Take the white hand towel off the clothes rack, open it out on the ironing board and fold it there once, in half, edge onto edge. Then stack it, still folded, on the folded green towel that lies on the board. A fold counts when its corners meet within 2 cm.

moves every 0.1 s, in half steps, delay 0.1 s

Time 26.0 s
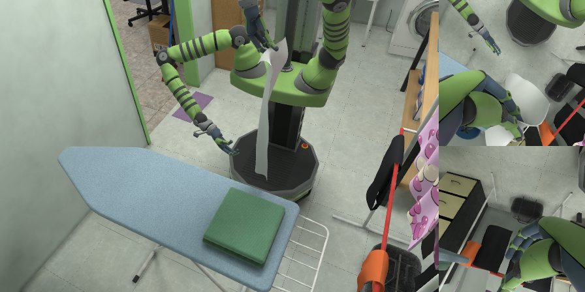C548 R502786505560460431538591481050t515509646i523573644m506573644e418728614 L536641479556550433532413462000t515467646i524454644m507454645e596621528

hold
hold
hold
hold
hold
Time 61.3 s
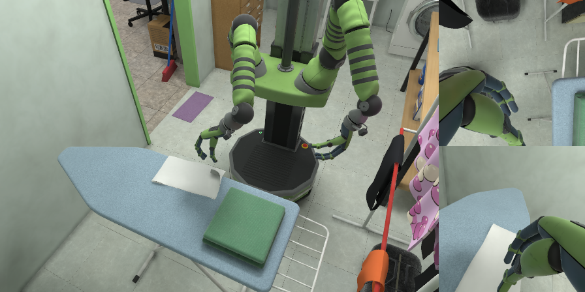C548 R478740449489598482407497538031t515518647i523564644m506564644e517653541 L581733448412547498453412499054t515494646i523425644m506425644e603622523

R489510505500500492500t500505500i500496500m500495500
R478524509497500484500
R464538511495502476500i500496500m500495500
R458544515496502472500t500504500i500496500m500495500
R458546513495502468500t500504500i500496500m500495500
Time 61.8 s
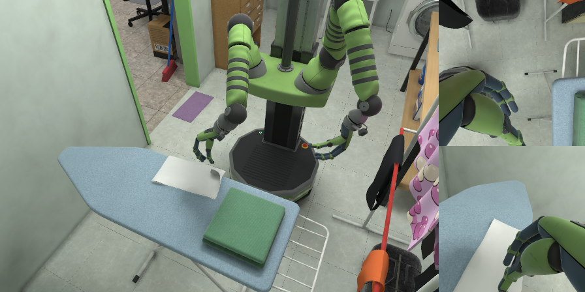C548 R475745450497598480408505538021t515523647i523560644m506559644e512652541 L581733448412547498453412499054t515494646i523425644m506425644e603622523

R458548513495500468500t500504500i500496500m500495500
R458550515493500469500t500504499i500496500m500495500
R458550515493500469500t500504499i500496500m500495500
R462554514493502471500t500504499i500496500m500495500
R466560512494502473500t500505499i500495500m500495500
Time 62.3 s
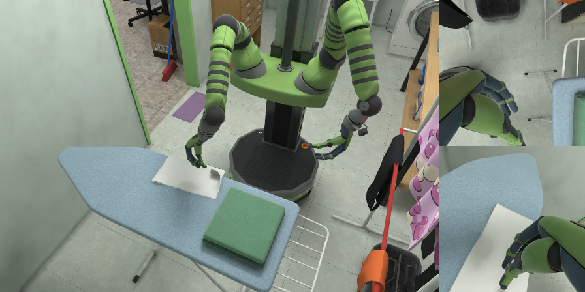C548 R468755452518595477411526538007t515530646i523553644m506550644e498653542 L581733448412547498453412499054t515494646i523425644m506425644e603622523

R480564510496502480500t500505499i500495500m500495500
R492562509498500486500t500505499i500495500
R506560506i500495500
R512556507t500503500i500498499m500498499
R525544507t500504500i499498499
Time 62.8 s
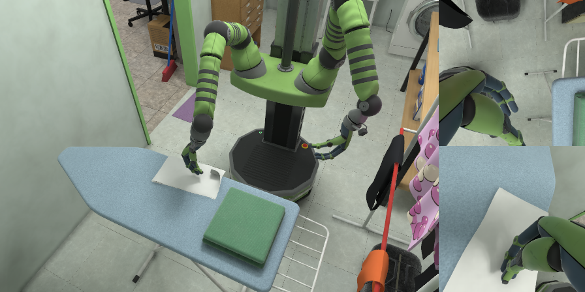C548 R466767453529592475415537538000t516537645i523547644m506546644e490658541 L581733448412547498453412499054t515494646i523425644m506425644e603622523

R535528512t500505500m500497499
R546512515i499498499m500498499
R551504518
R551498518m500498499
R553498517t500509499i499495498m500497499
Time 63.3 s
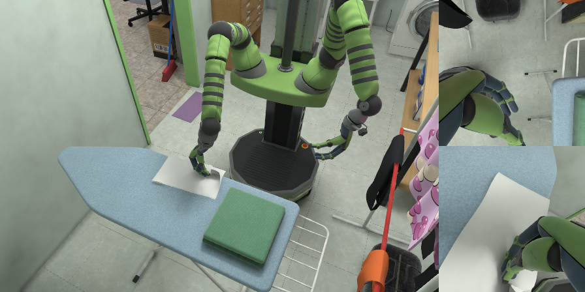C548 R474772456529592475415537538000t515537646i523548644m506545644e493658540 L581733448412547498453412499054t515494646i523425644m506425644e603622523

R554498519t501513499i499492497m500495498e522484504
R554498519t501513498e522486504
R554498519e522486504
R551494518
R545480518t501513499
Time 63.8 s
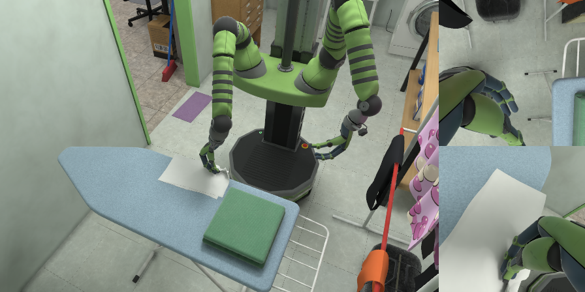C548 R485772459529592475415537538000t515539645i524547644m506545644e498654541 L581733448412547498453412499054t515494646i523425644m506425644e603622523

R537466520t501513498m499495497
R527450521
R517440522i498492496
R510438520m500495498
R508444519
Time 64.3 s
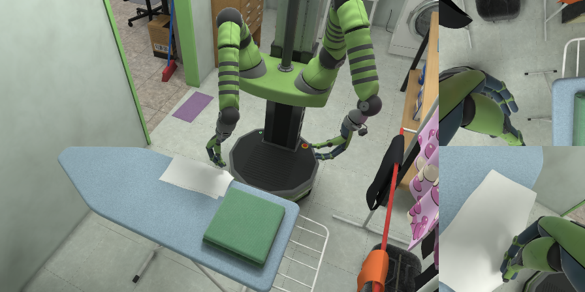C548 R491764462529592475415537538000t515539645i524547644m506545644e502648545 L581733448412547498453412499054t515494646i523425644m506425644e603622523

R506460513t500504500i498497499m500498499
Rt500502500i498498499m500499499
Rt500501500i499499500
Rt500503499i500498499
Ri500497499
R499498502m500499500
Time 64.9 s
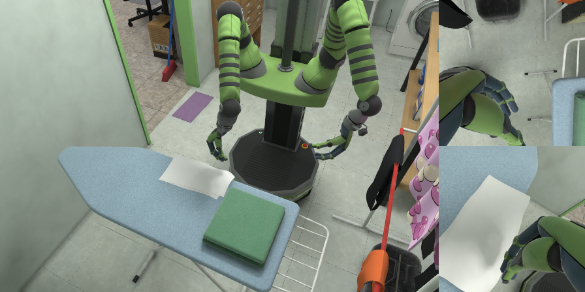C548 R492758464529592475415537538000t515538645i524547644m506545644e503643549 L581733448412547498453412499054t515494646i523425644m506425644e603622523

Rt499501500i499498499m500499500
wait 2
Rt500503499
Ri500497499
hold
Rt500501499i500498499
R499498498
R494498481497500503500t499500500m499499500
R489498457494502506500
R483500430491502511500
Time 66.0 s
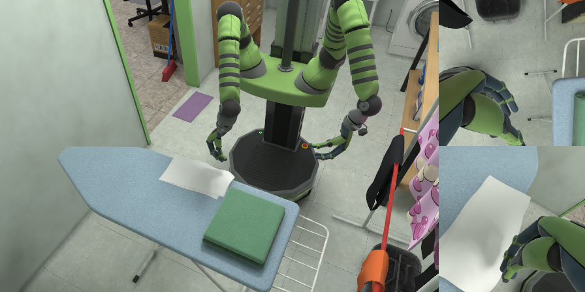C548 R492758463529592475415537537000t516539645i524548644m506546645e503643548 L581733448412547498453412499054t515494646i523425644m506425644e603622523

R478500408488502514500t500502499m500499499
R475502397486502517500i499497499
R476506401486502517500
R480518420489500512500i499498500
R484532442492500509500t499500500
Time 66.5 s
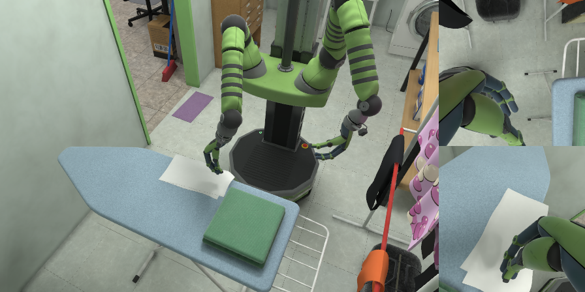C548 R488759447521592469413533536000t515539645i524548644m505546644e507654540 L581733448412547498453412499054t515494646i523425644m506425644e603622523

R487544464i499498499
R492550480e495550476
R494550487t500502500i499497499
R496542493i499497499
R497528497498500501500
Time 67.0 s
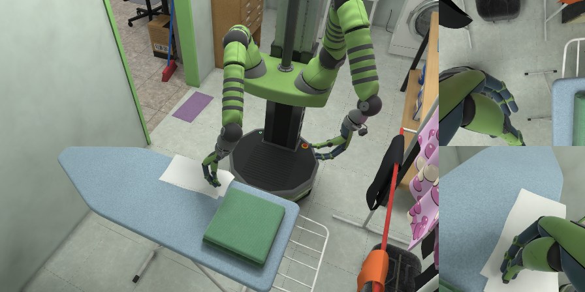C548 R485766437517592465411530535000t515538645i524547644m505545644e507666534 L581733448412547498453412499054t515494646i523425644m506425644e603622523

hold
Rt500503499
Rm501498499
hold
Rt500501500i500498499m500499500
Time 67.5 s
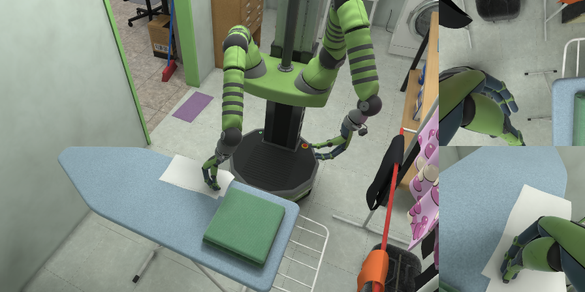C548 R484771436517592465411530535000t515538645i523547644m505545644e507668533 L581733448412547498453412499054t515494646i523425644m506425644e603622523

hold
hold
R499500502i499498499m500499499
hold
hold
Rt500503499
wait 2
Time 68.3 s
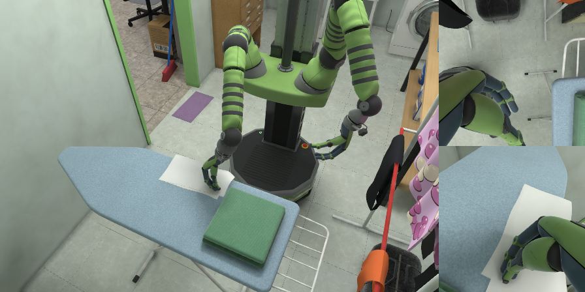C548 R484771436517592464411530535000t515538645i524547644m505546644e507668532 L581733448412547498453412499054t515494646i523425644m506425644e603622523

Rt500500499
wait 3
R499498502
R494500500i500498499
R489500497
R482500495
R477500494
R475500493t499499500
R475502493
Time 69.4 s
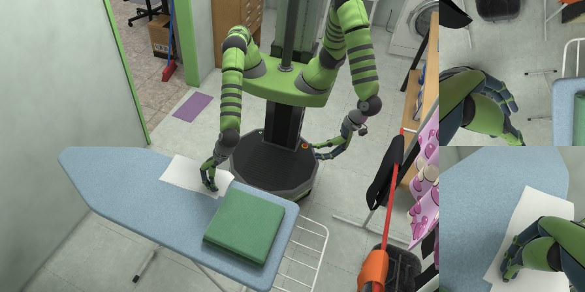C548 R482772435517592464411530535000t515539645i524548644m505546644e506670532 L581733448412547498453412499054t515494646i523425644m506425644e603622523

R479502494t500506499i498495498m500495499
R484502496t501512498i497492497m500494498
R491500498498500499500t501513498m500495498
Ri498492496
Rt501513498i498491496m501495497
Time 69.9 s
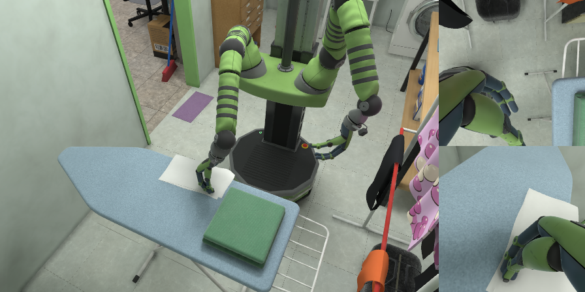C548 R478772433517592465411530535000t515539645i523547644m505544644e504672531 L581733448412547498453412499054t515494646i523425644m506425644e603622523

Rm501495498
Rm500495498
hold
R499492502
R499478502
R499460504501502502500
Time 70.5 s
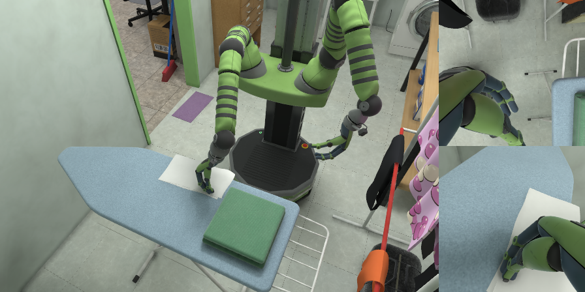C548 R478772433517592464411530535000t515540645i524546644m506543644e504672531 L581733448412547498453412499054t515494646i523425644m506425644e603622523

R500444508
R503434516
R502430529
R503434537t500498501i499499500m500501500
R503446537t499498500i499500500
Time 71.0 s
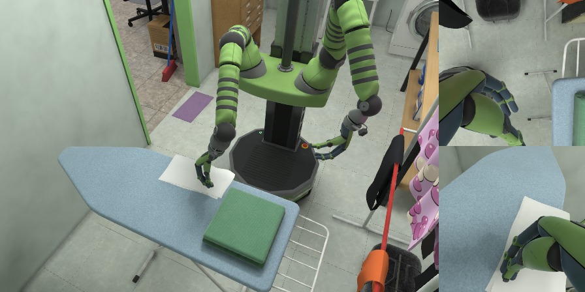C548 R478764434516592464411530536000t515540645i524546644m506544644e504665534 L581733448412547498453412499054t515494646i523425644m506425644e603622523

R500462529i500499500
R499478519t500503499i500497499
hold
Rt500501500i499498499
Rt499499499
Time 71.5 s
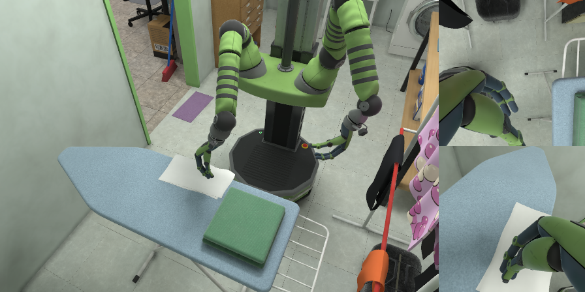C548 R478755440516592464411530536000t515539645i524547645m506545644e505657539 L581733448412547498453412499054t515494646i523425644m506425644e603622523

hold
Rt500501499
Rt500500499i500498499
Rt500499499
Rm499500500
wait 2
R481502508
R461506516i499498499
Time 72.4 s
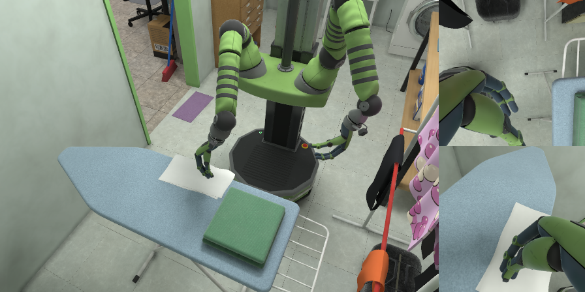C548 R478755440516592464411529536000t516539645i525548645m505546645e505657539 L581733448412547498453412499054t515494646i523425644m506425644e603622523

R430512525
R409516532
R393520539
R389522540m501499499
R396524538
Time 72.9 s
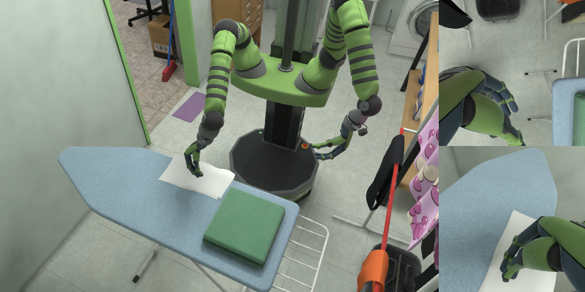C548 R465758444516592464411530536000t516539645i524548645m505546645e498656540 L581733448412547498453412499054t515494646i523425644m506425644e603622523

R414528532t499498499e446514508
R438532523
R457534515
R473538508
R483542505
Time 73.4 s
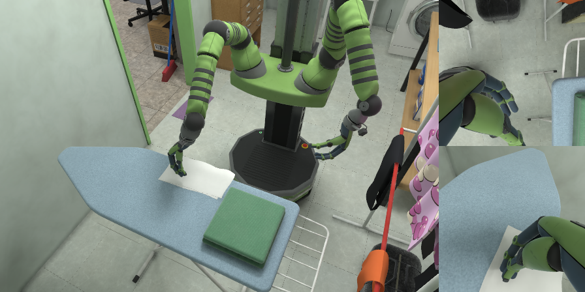C548 R449764449516592464411530536000t516539645i524548645m506546644e488658542 L581733448412547498453412499054t515494646i523425644m506425644e603622523

R489542505
R491538505
R495524504
hold
Rt500497499
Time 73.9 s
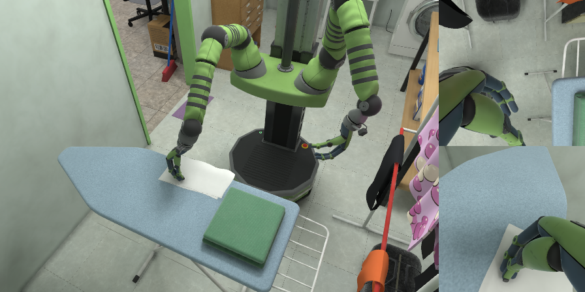C548 R446772450516592464411530536000t516539645i524548645m506546644e487663540 L581733448412547498453412499054t515494646i523425644m506425644e603622523

Rt500507498i498494497m500495499
Rt500512498i498491496m500494498
Rt500512498m500494498
Ri497491496m500494498
Rt500512498
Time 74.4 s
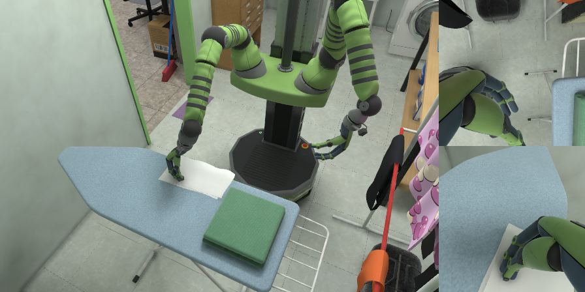C548 R446772450516592464411529536000t516541645i525547644m506544644e487663539 L581733448412547498453412499054t515494646i523425644m506425644e603622523

Ri497491496
R501500502i497490496m500494497
R498500501
R492500502t500513498
R489498503
R483498507
R481498508
R481500508
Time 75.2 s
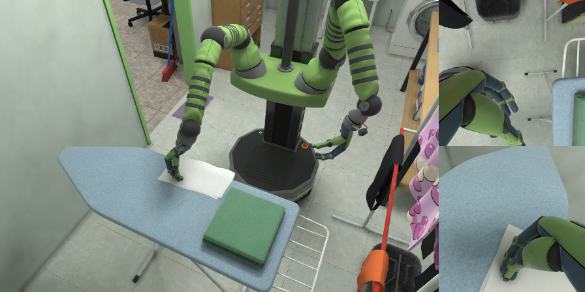C548 R444772450516592464411530536000t516540645i524546644m506543644e486663540 L581733448412547498453412499054t515494646i523425644m506425644e603622523

R481500508
R485500505
R489500505
R493500504
hold
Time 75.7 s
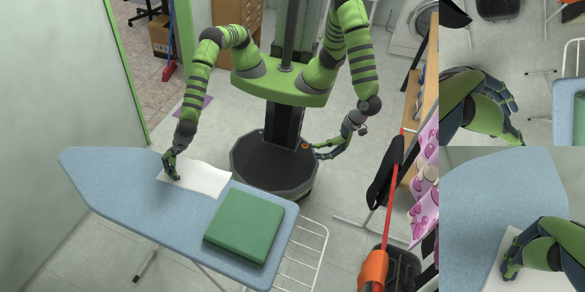C548 R441772451516592464411530536000t516540645i524546644m506543644e484663540 L581733448412547498453412499054t515494646i523425644m506425644e603622523

hold
R499498502
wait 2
R501480502
R501458504500498500500
R501436510
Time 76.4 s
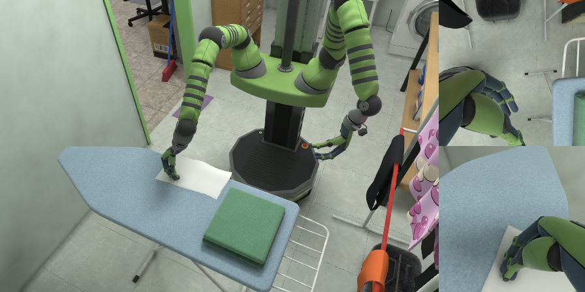C548 R441771451516592464411529536000t516540645i524546644m506543644e484663540 L581733448412547498453412499054t515494646i523425644m506425644e603622523

R504424522
R508418539
R511418551t499497501i499498500m500501500
R511430551t500497500i499499500m499502500
R510446541
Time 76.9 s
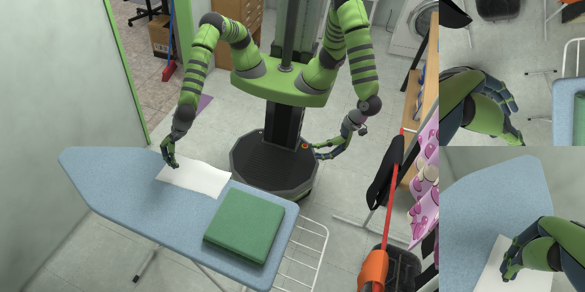C548 R442756457516592464411529535000t515538645i524547645m506544644e485652547 L581733448412547498453412499054t515494646i523425644m506425644e603622523

R506468527t501501499i500498499
hold
Rt500500499
Rt500498499i499498499
hold
Ri499498499
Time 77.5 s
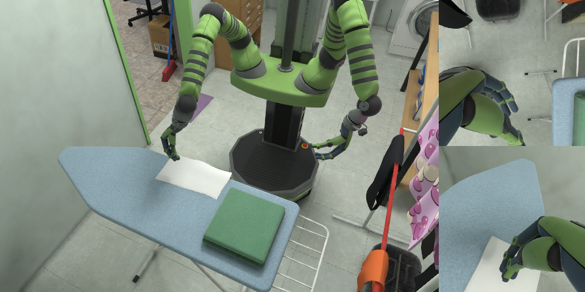C548 R443751461516592464411529535000t516540645i525548645m505545644e486645552 L581733448412547498453412499054t515494646i523425644m506425644e603622523

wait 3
R492494523502504491500t499497499
R483490549501508483500t499492500i500502500m500504501
R471484584504516472500t499479501i502514501m501515501
R464482609504520463500t499468500i501524500m501527500
R458486624504524457500t500471499i501525499m500521499
R457494626501524454500i498516499m500516499 L497500503
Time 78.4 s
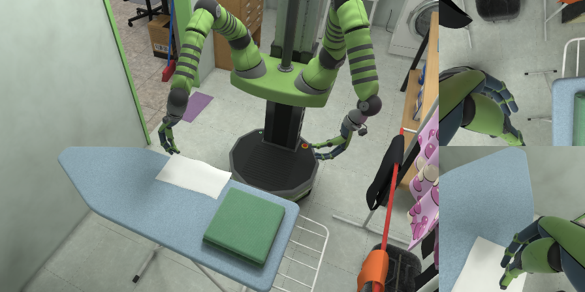C548 R440749472525590464418540542022t515523647i526561646m506560645e479641559 L581733448412547498453412499054t515494646i523425644m506425644e603622523

R462506610495522456500i498506499 L479510506
R468520589492520461500t499496499 L457524509
R473534569488518466500 L427542514e453516489
R476546553485518471500t499498500i499500500 L405556516e438524488
R481556539482516474500 L387564522e429528486
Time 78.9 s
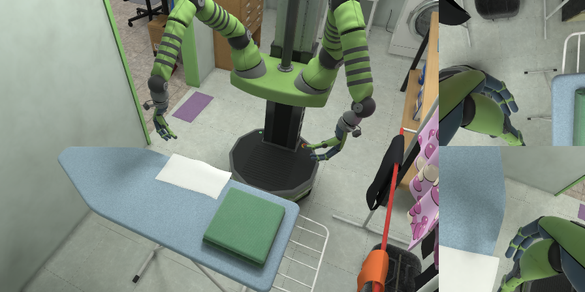C548 R433751492544579456440562551053t515508646i524576644m506576644e464638574 L575736449412547498453412499054t515494646i523425644m506425644e600623523

R485566532480516475500 L382568523e429532486
R485570526478514477500 L380570524e427536487
R486574523477516478500 L378570525e425540487
R486572521475516478500 L378570525e424544490
R487572521475516478500 L380570524e424548490
